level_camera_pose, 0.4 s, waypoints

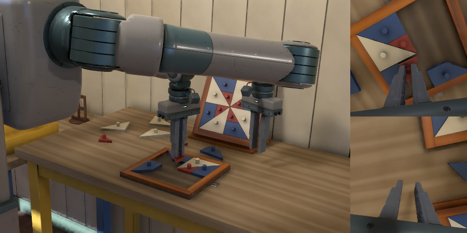R 273 532 1334, 0 100 0, -59 0 81, 26. L 23 546 1310, 0 100 0, -79 0 -61, 12. Base. Camera 1423, 1 31 95, 100 -3 0
R568633583500600500441500581026 L506636577500600500421500439012 B500500500

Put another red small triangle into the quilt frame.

R568633584 L506639578500600500421500439000
